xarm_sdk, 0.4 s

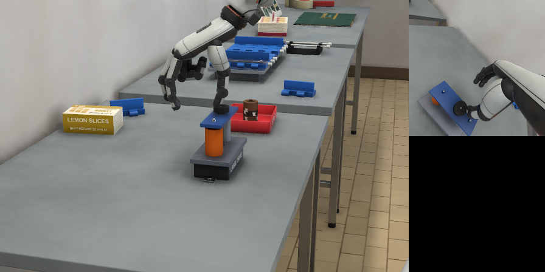R 711 -94 1001, 1 0 -100, 88 47 1, 74, tips 21 20 177, 34 115 178, 8 116 178, -14 57 94, -31 55 85. Base. Camera -4 1235 1404, 44 -84 -31, -89 -46 0
arm.set_servo_cartesian([710.7, -93.8, 1001.0, 179.5, 0.3, 118.0])
arm.set_gripper_position(459)
arm.move_thumb(20.9, 20.3, 176.5)
arm.move_index(33.5, 114.7, 178.3)
arm.move_middle(8.4, 115.6, 178.0)
arm.move_ring(-13.9, 57.1, 93.8)
arm.move_little(-30.6, 55.3, 84.6)
base.move(0.0, 0.0, 0.0)

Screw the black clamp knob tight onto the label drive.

arm.set_servo_cartesian([652.5, -97.2, 1002.0, 179.7, 0.3, 128.6])
arm.set_gripper_position(372)
arm.move_thumb(21.3, 25.9, 176.5)
arm.move_index(33.5, 105.0, 178.3)
arm.move_middle(9.4, 105.4, 178.0)
arm.move_ring(-13.9, 57.2, 93.2)
arm.move_little(-30.3, 55.2, 84.6)
base.move(-0.1, 0.0, 0.0)
